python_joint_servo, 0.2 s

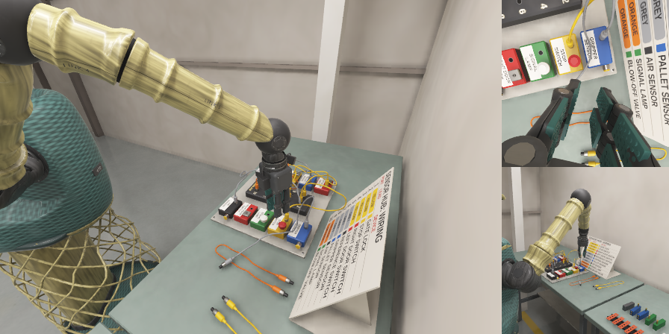R joints 138 18 13 89 -26 -49 -12, 844 -271 1048, 8 4 -100, 44 -90 -1, 25. Torso joints 635. Base. Camera 750 -790 1510, 3 85 -52, 100 -7 -5
arm.servo_j([2.415, 0.312, 0.232, 1.556, -0.452, -0.860, -0.204])
arm.gripper.move(0.025)
torso.move(0.635)
base.move(0.000, 0.000, 0.000)

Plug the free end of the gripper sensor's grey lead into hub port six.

arm.servo_j([2.390, 0.254, 0.214, 1.509, -0.453, -1.109, -0.195])
arm.gripper.move(0.035)
